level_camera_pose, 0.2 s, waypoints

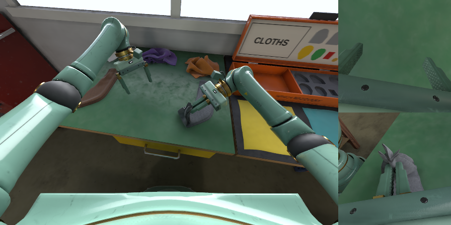R 94 413 281, -81 47 -35, -39 0 92, 6. L -137 404 409, 26 91 -33, -77 -1 -64, 109. Base. Head 0 57. Camera 1280, 0 84 54, 100 0 0
R523603320419547465461500592006 L466601352526591467423499436109 B500500500 E500500

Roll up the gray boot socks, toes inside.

R526603321418546465461500592007 E501500
